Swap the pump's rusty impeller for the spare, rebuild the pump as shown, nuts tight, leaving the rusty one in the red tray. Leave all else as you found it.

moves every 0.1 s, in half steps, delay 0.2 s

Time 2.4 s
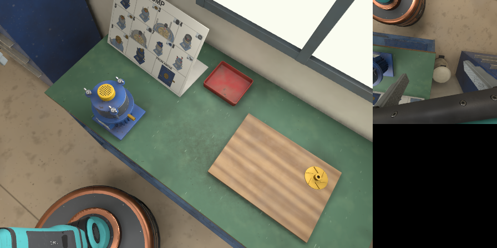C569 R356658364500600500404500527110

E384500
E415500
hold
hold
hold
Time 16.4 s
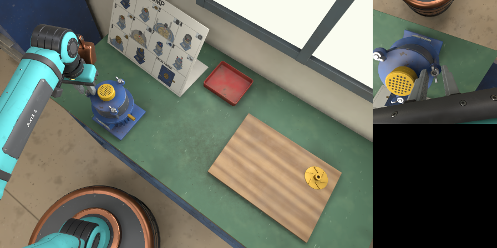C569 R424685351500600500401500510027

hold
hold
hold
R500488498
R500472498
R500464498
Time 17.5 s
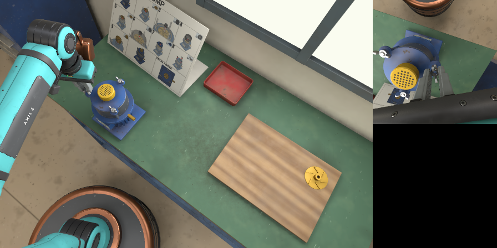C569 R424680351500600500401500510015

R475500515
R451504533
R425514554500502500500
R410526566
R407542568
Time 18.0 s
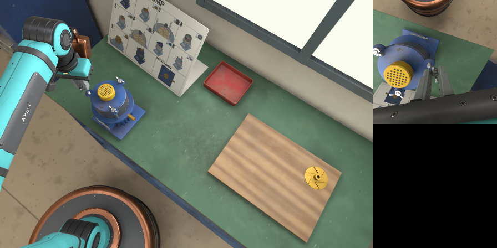C569 R418681355500600499401501510015

R409560566502502502500
R418578557
R429594548
R444608539
R457618529502502500500
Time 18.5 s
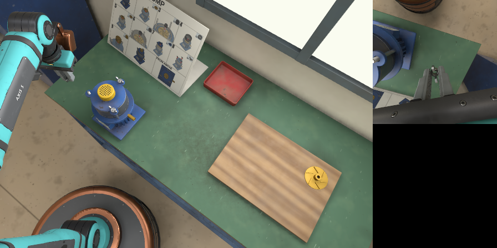C569 R402691367500600500401500512015

R470624520
R481626512
R489616505500502502500
R494602503
R498576498
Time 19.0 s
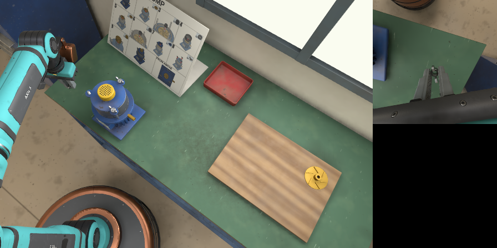C569 R395718373500600500401500513015

R500552498
R502528498
hold
hold
R500498498
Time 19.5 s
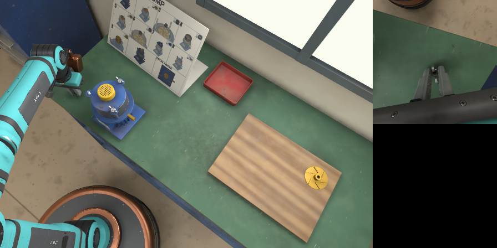C569 R394729373500600500401500513015

hold
hold
R500498498500500500515
R500498498500500500510
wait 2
R502482498
R502456498502502500500
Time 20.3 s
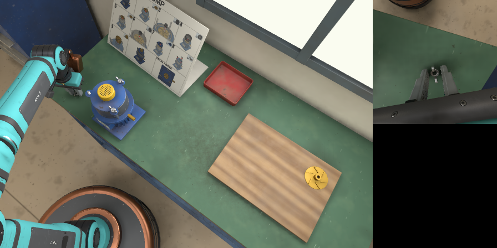C569 R394729373500600500401500513025

R506422497502506500500
R514390496500514500500
R527374494500520500500
R546368495500524500500
R566372491500526500475
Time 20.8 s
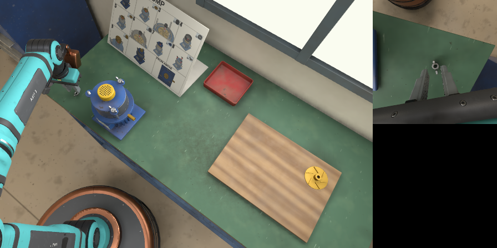C569 R395720373500600500401500516025

R584382489500526500500
R600396487500526500500
R613410486499526498500
R622422485499526498500
R629432484499526498500
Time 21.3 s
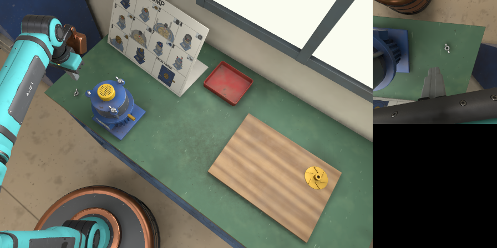C569 R410693371499600501406499535000

R633440484500526500500
R636448484499526498500
R630458486499524498500
R617468486499522498500
R585478489499516498500
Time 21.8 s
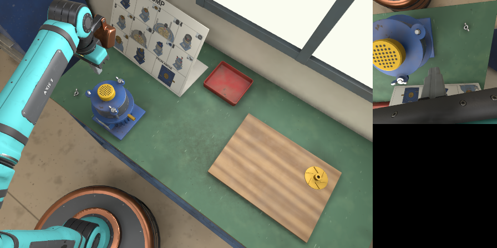C569 R436680369499600501414499551000

R550488493
hold
hold
hold
hold
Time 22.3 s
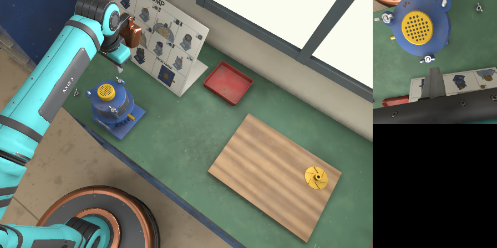C569 R450677367500600500419500559000

R504518499
R507536500
R498540501
R486530501
R461514491
R448504476
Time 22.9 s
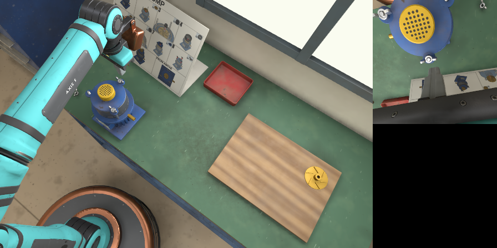C569 R450682368500600500419500559000

R458498452
R479498434
R518496433
R549498448
R567498484
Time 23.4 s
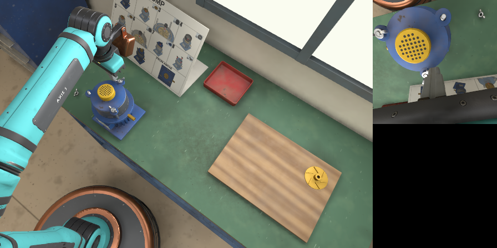C569 R443684361501600500419500558000

R568498520
R543498553
R513498569
R473498561
R442496539
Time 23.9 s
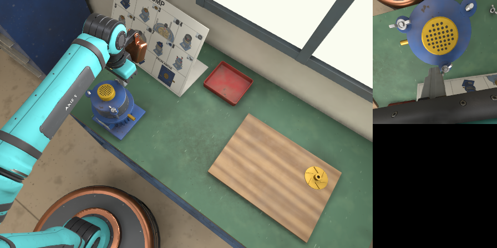C569 R454683361500600500419500558000

R430496501
R432496468
R461496439
R495496427
R536498440
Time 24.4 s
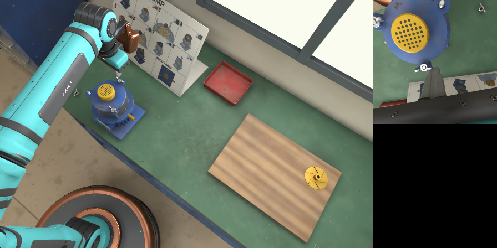C569 R444683365501600500419501558000

R562498463
R570498501
R560498536
R529498561
R494498571
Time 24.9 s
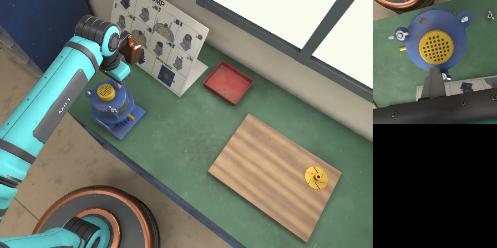C569 R452683358500600500419500558000

R456498552
R432496525
R429496484
R443496452
R478496432
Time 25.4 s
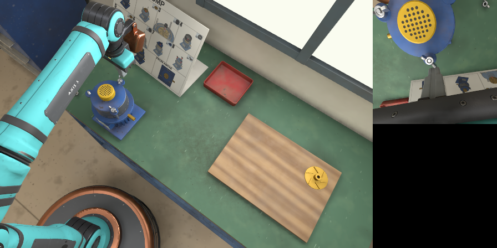C569 R448683368500600500419501558000

R514498431
R550498449
R569498480
R567498518
R549498551
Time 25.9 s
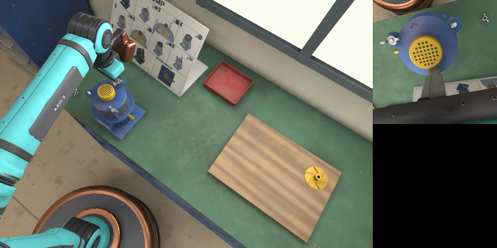C569 R447683357500600501419500558000

R512498565
R477498564
R444496538
R427496508
R436496470
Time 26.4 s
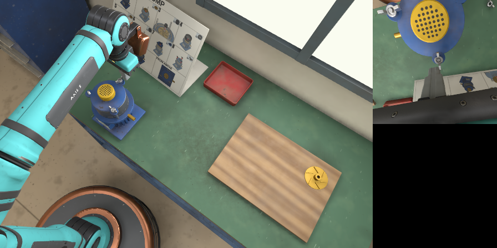C569 R453683365500600500419500558000

R457496440
R496496429
R529496435
R560498464
R571498496
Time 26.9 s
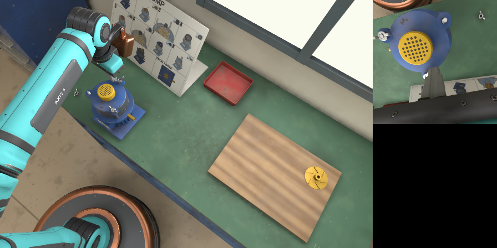C569 R444682360501600500419500558000

R555498532
R529498553
R507498547
R498498528
hold
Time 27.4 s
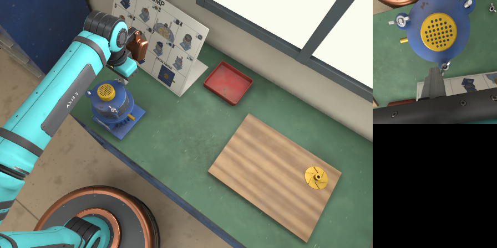C569 R454683361500600500419500559000

hold
hold
R501488494
R499480491
R492476489
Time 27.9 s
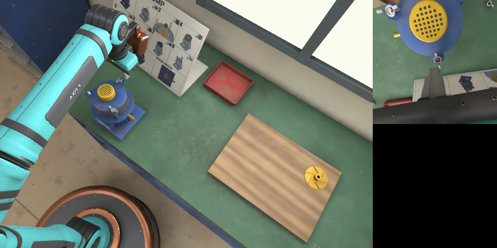C569 R454683365500600500419500558000

R479480488500500500527
R472488488
R469496488
R477510492
R486524495
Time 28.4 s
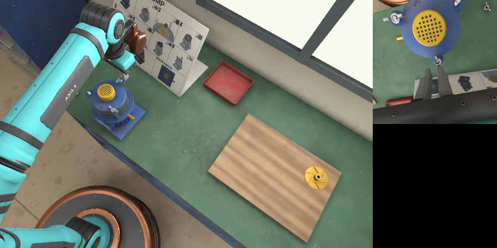C569 R451679363500600500419500558027

R493528497
R499524498
R499514498
hold
hold
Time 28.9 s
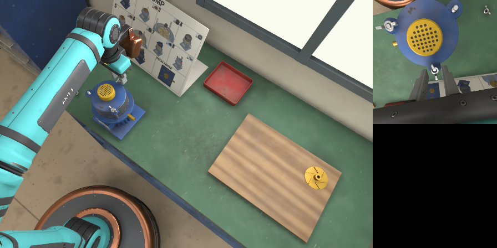C569 R449684362500600500419500559027

hold
R499498498500500500473
hold
hold
hold
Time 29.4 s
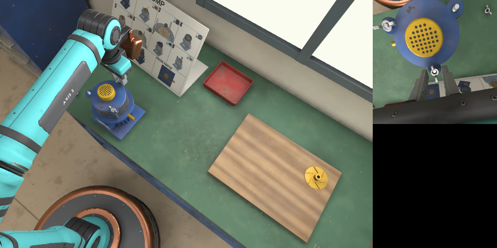C569 R449684362500600500419500559015

R499488498
R499472498
R499464498
hold
R500484497
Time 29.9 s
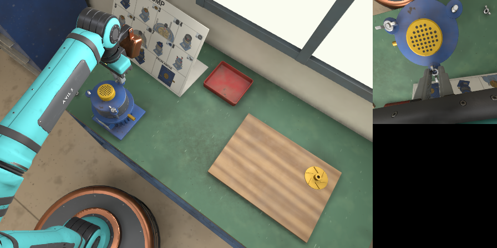C569 R449682362500600500419500559015

hold
hold
hold
R468500513500504500500
R435502530500508500500
R399508549500512500500
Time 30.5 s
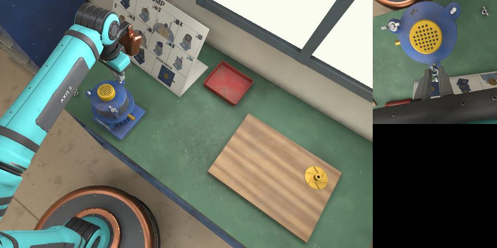C569 R449680362500600500419500559015

R380516557501514502500
R373528561501514502500
R373542562501514502500
R379560558501514502500
R387578553501516502500
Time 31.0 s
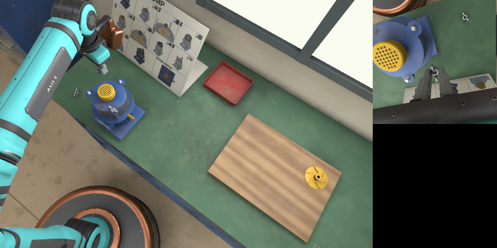C569 R431682371500600500423501564015

R403598548501516501500
R417614540501516501500
R436628529501514501500
R455636521501514501500
R472634512501514501500
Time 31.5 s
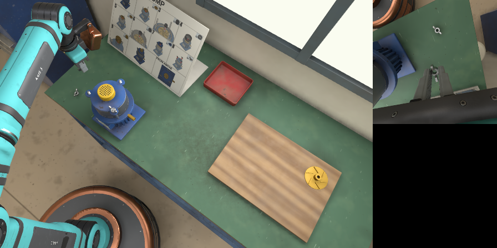C569 R408701383500600500431500573015

R485624505501512501500
R494596500
R498564499
R500534497
hold
